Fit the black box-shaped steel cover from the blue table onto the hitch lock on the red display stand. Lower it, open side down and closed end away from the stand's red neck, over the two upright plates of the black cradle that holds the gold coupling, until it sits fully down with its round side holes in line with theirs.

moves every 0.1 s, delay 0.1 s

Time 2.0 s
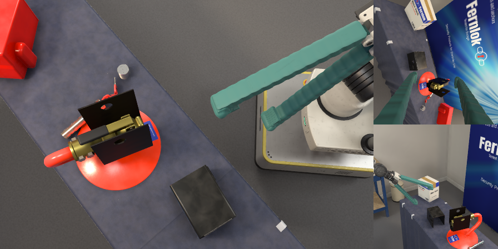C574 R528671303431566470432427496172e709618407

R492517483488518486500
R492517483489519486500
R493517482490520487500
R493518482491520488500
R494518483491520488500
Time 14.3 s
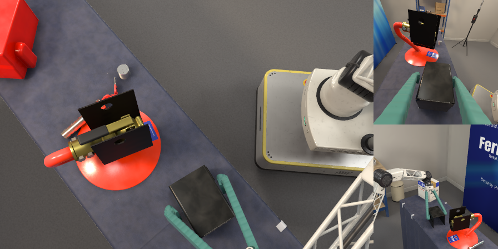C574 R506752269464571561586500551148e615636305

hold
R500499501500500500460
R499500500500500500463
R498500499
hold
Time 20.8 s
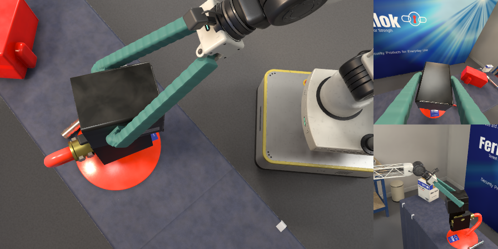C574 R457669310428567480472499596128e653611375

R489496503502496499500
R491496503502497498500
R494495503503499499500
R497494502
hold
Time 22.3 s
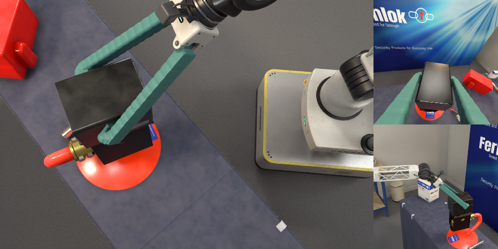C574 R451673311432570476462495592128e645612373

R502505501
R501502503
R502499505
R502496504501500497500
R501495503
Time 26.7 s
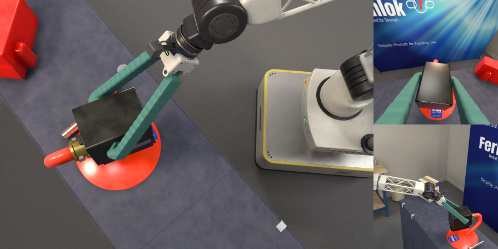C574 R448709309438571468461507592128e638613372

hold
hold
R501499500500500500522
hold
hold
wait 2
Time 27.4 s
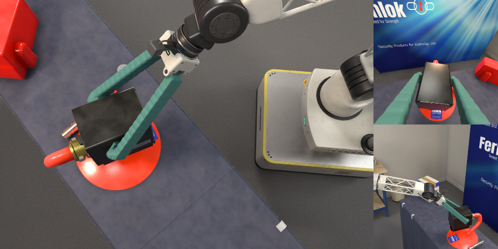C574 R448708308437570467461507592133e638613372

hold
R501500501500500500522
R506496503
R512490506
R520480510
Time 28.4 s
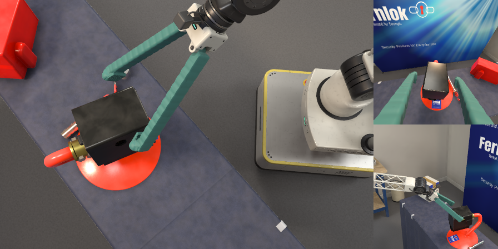C574 R462694316437570467461507592172e655611377

R514484508
R508490504
R504495502
hold
hold
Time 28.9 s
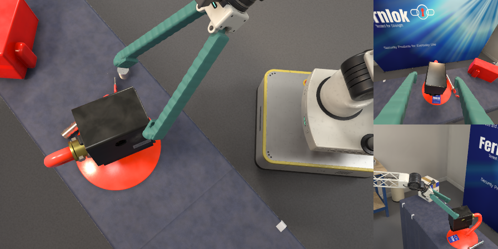C574 R470686319437571468461507592172e662611378

hold
hold
hold
R499500499
hold
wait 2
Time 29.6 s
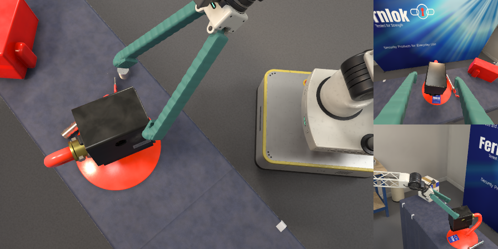C574 R469686319437571468461507592172e661611378

hold
hold
hold
hold
hold
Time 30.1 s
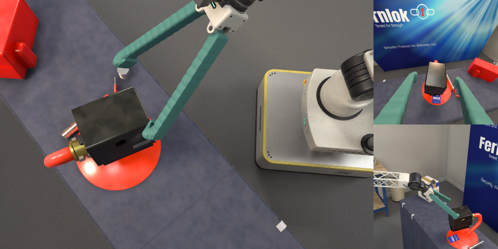C574 R469686319437571468461507592172e662611378

hold
hold
hold
hold
hold
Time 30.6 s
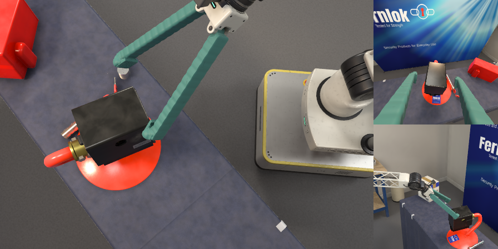C574 R469686319437571468461507592172e662611378

done
